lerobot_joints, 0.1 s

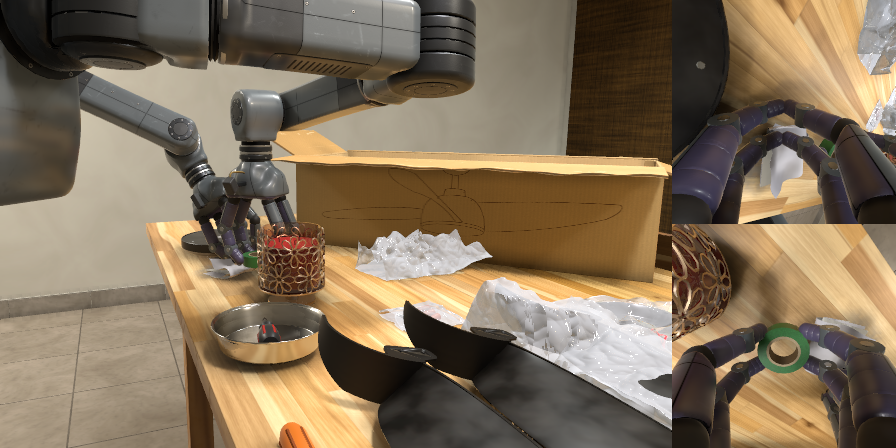R joints 84 54 -96 110 -97 82 147, 501 -135 49, -1 -1 -100, 2 100 -1, 35, tips 23 -27 175, 22 27 175, -22 31 175, -22 -32 175. L joints 100 35 -119 105 120 -34 129, 590 -54 27, -4 -60 -80, -14 -79 60, 0, tips 22 6 176, 22 -7 176, -22 -8 175, -22 5 175. Torso joints 541. Camera -379 -660 296, 91 38 -18, 39 -92 0
{"right_j1.pos": 84.2, "right_j2.pos": 54.1, "right_j3.pos": -96.1, "right_j4.pos": 109.5, "right_j5.pos": -96.6, "right_j6.pos": 81.6, "right_j7.pos": 147.4, "right_grip.pos": 23, "right_thumb_x.pos": 22.8, "right_thumb_y.pos": -27.3, "right_thumb_z.pos": 175.4, "right_index_x.pos": 22.1, "right_index_y.pos": 26.9, "right_index_z.pos": 175.4, "right_middle_x.pos": -22.1, "right_middle_y.pos": 31.2, "right_middle_z.pos": 175.4, "right_ring_x.pos": -22.1, "right_ring_y.pos": -32.0, "right_ring_z.pos": 175.2, "left_j1.pos": 99.6, "left_j2.pos": 34.7, "left_j3.pos": -119.4, "left_j4.pos": 104.6, "left_j5.pos": 120.4, "left_j6.pos": -34.5, "left_j7.pos": 129.4, "left_grip.pos": 0, "left_thumb_x.pos": 22.1, "left_thumb_y.pos": 6.2, "left_thumb_z.pos": 175.7, "left_index_x.pos": 22.1, "left_index_y.pos": -7.0, "left_index_z.pos": 176.0, "left_middle_x.pos": -22.1, "left_middle_y.pos": -8.5, "left_middle_z.pos": 175.0, "left_ring_x.pos": -22.1, "left_ring_y.pos": 4.9, "left_ring_z.pos": 175.3, "t1.pos": 540.9}

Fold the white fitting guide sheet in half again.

{"right_j1.pos": 84.3, "right_j2.pos": 54.4, "right_j3.pos": -95.9, "right_j4.pos": 109.5, "right_j5.pos": -96.6, "right_j6.pos": 82.0, "right_j7.pos": 149.3, "right_grip.pos": 13, "right_thumb_x.pos": 22.3, "right_thumb_y.pos": -13.8, "right_thumb_z.pos": 170.9, "right_index_x.pos": 22.1, "right_index_y.pos": 6.8, "right_index_z.pos": 168.9, "right_middle_x.pos": -22.1, "right_middle_y.pos": 9.3, "right_middle_z.pos": 169.3, "right_ring_x.pos": -22.1, "right_ring_y.pos": -10.0, "right_ring_z.pos": 169.0, "left_j1.pos": 99.6, "left_j2.pos": 34.7, "left_j3.pos": -119.4, "left_j4.pos": 104.6, "left_j5.pos": 120.4, "left_j6.pos": -34.4, "left_j7.pos": 129.4, "left_grip.pos": 0, "left_thumb_x.pos": 22.1, "left_thumb_y.pos": -8.1, "left_thumb_z.pos": 168.3, "left_index_x.pos": 22.1, "left_index_y.pos": 15.0, "left_index_z.pos": 165.2, "left_middle_x.pos": -22.1, "left_middle_y.pos": 10.9, "left_middle_z.pos": 165.6, "left_ring_x.pos": -22.1, "left_ring_y.pos": -15.2, "left_ring_z.pos": 164.4, "t1.pos": 540.9}
